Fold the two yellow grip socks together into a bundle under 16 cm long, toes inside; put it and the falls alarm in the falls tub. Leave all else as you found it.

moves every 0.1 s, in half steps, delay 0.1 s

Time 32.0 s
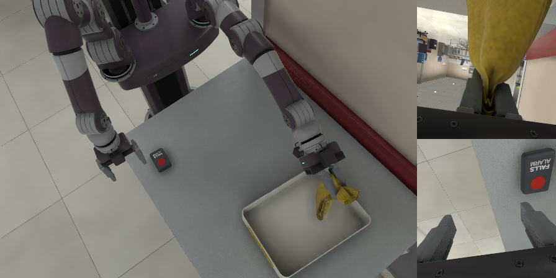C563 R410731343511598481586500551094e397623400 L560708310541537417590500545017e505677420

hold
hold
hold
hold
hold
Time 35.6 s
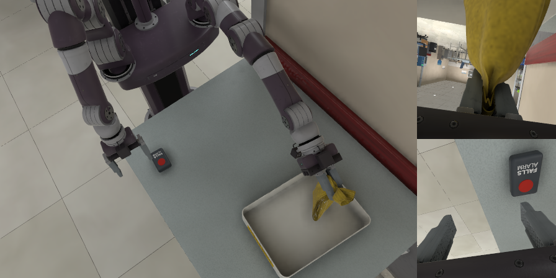C563 R416732348516595472586500551094e398622406 L558713311540541418590500544017e505677420

R527500528487502490500 L487524510507500503500
R529502529487502490500e502510538 L485524511507500503500
R529502531484500491500e504502521 L485522511507502505500
R527506530486500492500e501512530 L484522509507502505500e500498500
R524516527486500492500e500524532 L484522509509502504500e496494499
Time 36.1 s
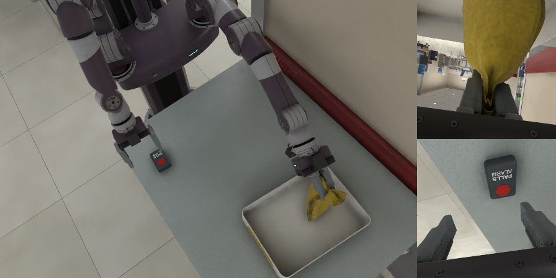C563 R423733356522589461587500549094e399624416 L555720313538547420590500543017e504676420

R520520521490500492500e503520510 L483518510509502504500
R514518514491500494500e509510488 L483514510507502505500
R508520512493502497500e512510487 L483522510507500505500
R505522509494502500500 L478526511511502504500
R502522505 L473536515515502506500
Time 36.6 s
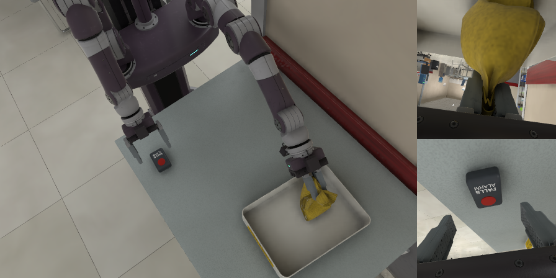C563 R427740361526585455587500549094e400629417 L550726315535555424591500541017e502674419

R499512504 L473538515516502509500
R499504502 L476540512516502509500
L486540509513502505500
L495538507509500504500
L503534503507500505500
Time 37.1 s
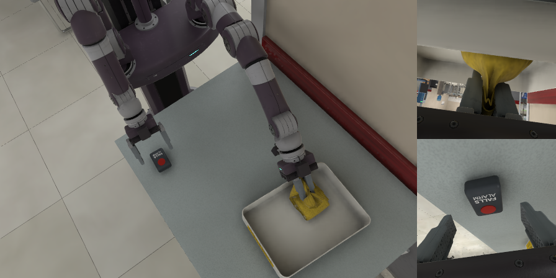C563 R427742361526585454587500549094e401631416 L544738317530567432592500539017e502679418

L509528499
L509522499502498501500
L508514501
L503506503500500500500
hold
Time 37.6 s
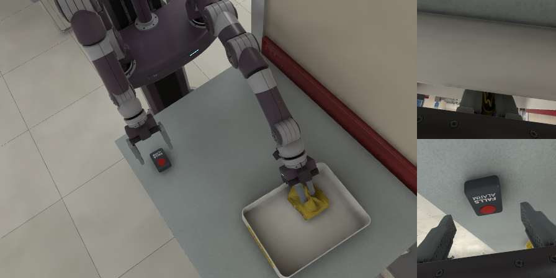C563 R427742361526585454587500549094e401631416 L546744317529569434592500540017e503688417

hold
hold
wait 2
L499496502500500500540
L499494502500500500540
L501494503500500500532
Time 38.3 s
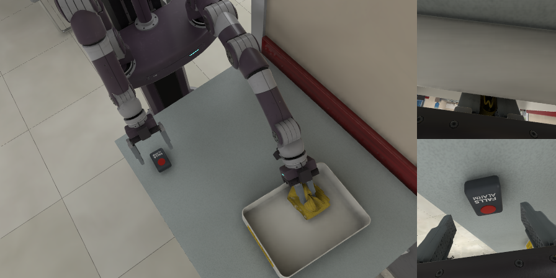C563 R427742361526585454587500549094e401631416 L546744317529570434592500540049e503688417

hold
L499496502
L499494502
L496488509
L493476519
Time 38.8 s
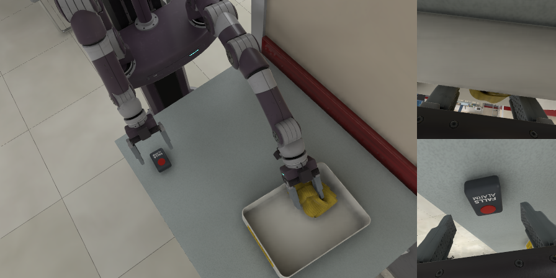C563 R427742361526585454587500549094e401631416 L546743317529570434592500540066e503686417

L486460529
L483448538
L480434544
L479426548
R502502501498498499500 L478422556506500502500
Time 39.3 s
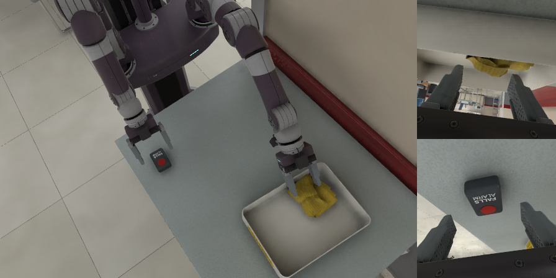C563 R427742361526585454587500549094e401631416 L542730326529569434592500540066e500659424

R503508499 L478422566511500504500
R504516495497496497500e510510470 L480436582518500509500
R507522492495496496500e509518473 L481458596527500513500
R510526491494496498500 L480468604533500515500
R509524493496496499500 L480476604533500515500
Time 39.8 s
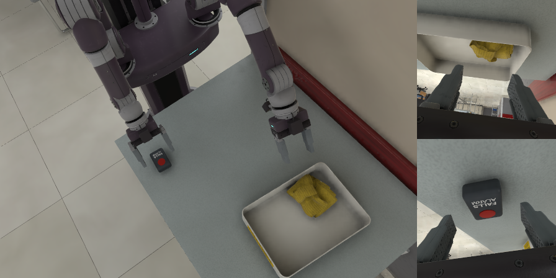C563 R429747359529583453586500551094e403635410 L537714348524580445592500540066e496637438

R506514496496496499500e499522497 L484478582527500513500e497474523
R503510499e496518505 L489488554520500508500e498482516
R500504500498498499500e499510502 L494492530511500504500
R500500500
L501500503
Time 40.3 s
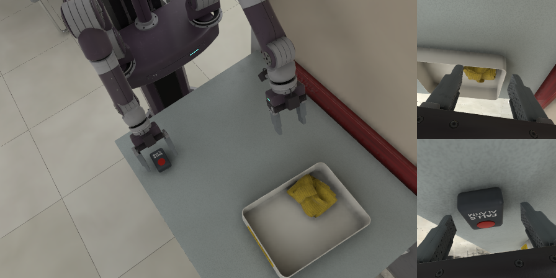C563 R430751358531582452584500554094e403639410 L534711364518590459592500540066e495632443

hold
hold
hold
R497498501 L497498501
hold
hold
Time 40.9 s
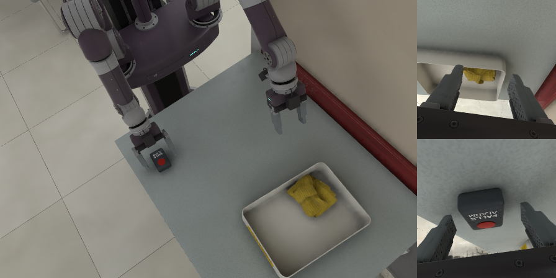C563 R430751358531582452584500554094e403639410 L534711363517590460592500540066e495632443

hold
R499498502500500500460
R499498502500500500460
R499498502500500500460
R499498502500500500480
hold
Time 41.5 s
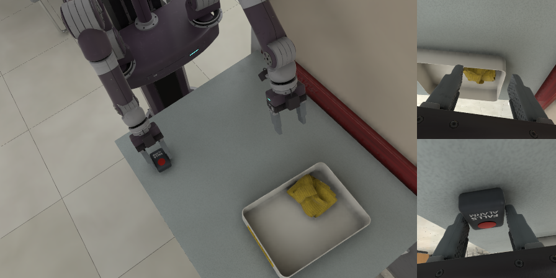C563 R430751358531582452584500554050e403639410 L534711363517590460592500540066e495632443

hold
R502490501
R510476497500498500500
R524454488500496500490
R539434479500496500500
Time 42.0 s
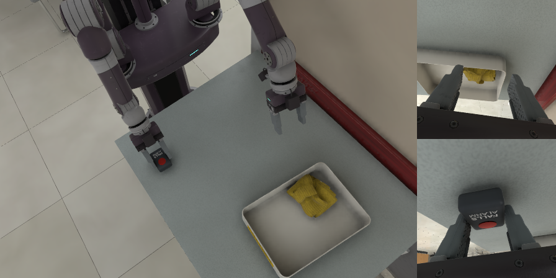C563 R431747357531582452584500555049e403636412 L534711363517590460592500540066e495632443

R555430470499496497500
R571440462
R582454455 L499498502
R585468454
R585474454497502497500
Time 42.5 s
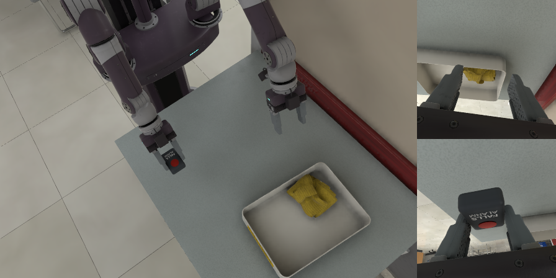C563 R449732346532582452583500556049e409631411 L534711363517590460592500540066e495632443

R585474454e541518473 Le500500500
R585474454497502497500e553506459 Le501502498
R587480451497502497500e557508454 Le500502500
R587484449497504497500
R587486449497506497500
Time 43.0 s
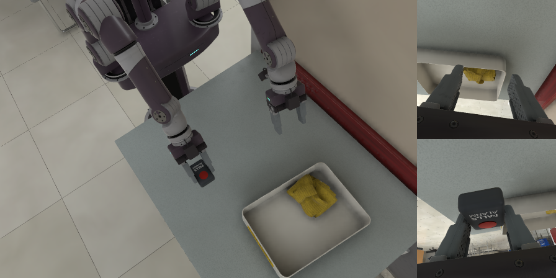C563 R473727332532580450584500554049e423635401 L534711363517590460592500540066e495632443

R585490450495506496500
R585496450494506498500
R587500451494506498500
R587502451495506496500
R585504448495508496500
